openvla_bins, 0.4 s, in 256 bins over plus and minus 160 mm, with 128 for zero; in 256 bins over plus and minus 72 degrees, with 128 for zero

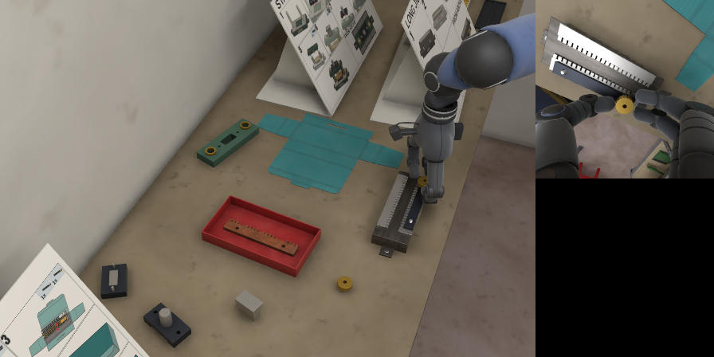R 308 13 1340, 1 72 69, -1 -69 72, 28, tips 0 -26 159, 15 25 160, -15 25 160. Base. Camera 987, -1 -72 -69

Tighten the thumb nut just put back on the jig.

128 128 128 128 128 128 32 128 127 128 128 123 128 128 123 128 128 128 128
